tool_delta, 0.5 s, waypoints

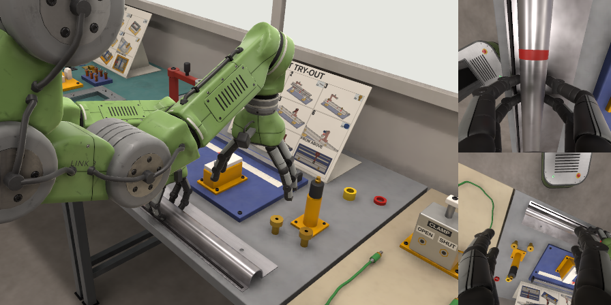R 70 459 714, 0 100 0, -93 0 37, 126, tips 18 -74 147, 18 74 147, -18 74 147, -18 -74 147. L -122 675 902, 0 100 0, 72 0 69, 34, tips 18 22 146, 18 -28 146, -18 -28 146, -18 22 146. Base. Camera 693, 2 49 87, 100 -5 0

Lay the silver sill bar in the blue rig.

R500500500500500500500 L501498492500500500485t500471485i500544478m500544478r500458475
